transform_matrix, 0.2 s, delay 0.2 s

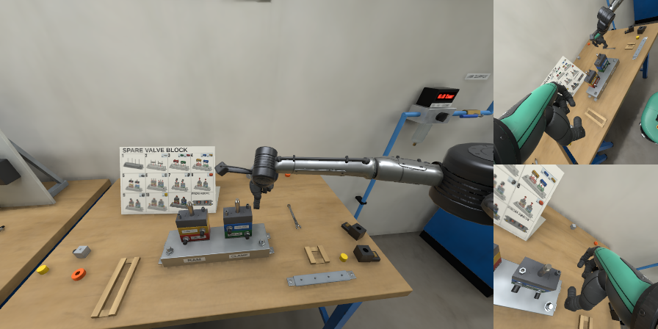R 533 -92 209, 0 -1 -100, 98 -18 0, 28, tips 17 18 109, 16 77 110, 6 44 74, -10 41 66, -21 39 60. L 271 330 446, 0 0 -100, -86 51 0, 12, tips 17 -28 106, 17 -67 108, 6 -44 74, -10 -40 66, -21 -39 59. Base. Camera 115 -9 600, 85 -10 -52, -11 -99 1
right matrix: 0.176 0.984 -0.004 0.533 0.984 -0.176 -0.007 -0.092 -0.008 -0.003 -1.000 0.209; gripper: 0.028; thumb: 0.017 0.018 0.109; index: 0.016 0.077 0.110; middle: 0.006 0.044 0.074; ring: -0.010 0.041 0.066; little: -0.021 0.039 0.060
left matrix: -0.506 -0.862 -0.001 0.271 -0.862 0.506 -0.004 0.330 0.004 -0.001 -1.000 0.446; gripper: 0.012; thumb: 0.017 -0.028 0.106; index: 0.017 -0.067 0.108; middle: 0.006 -0.044 0.074; ring: -0.010 -0.040 0.066; little: -0.021 -0.039 0.059
base: 0.000 0.000 0.000

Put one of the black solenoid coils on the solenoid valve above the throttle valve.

right matrix: -0.271 0.963 -0.008 0.501 0.963 0.271 -0.001 -0.194 0.001 -0.008 -1.000 0.179; gripper: 0.040; thumb: 0.015 0.009 0.116; index: 0.015 0.085 0.117
left matrix: -0.506 -0.862 -0.001 0.270 -0.862 0.506 -0.002 0.329 0.002 -0.001 -1.000 0.446; index: 0.017 -0.066 0.108; middle: 0.006 -0.044 0.075; ring: -0.010 -0.040 0.065
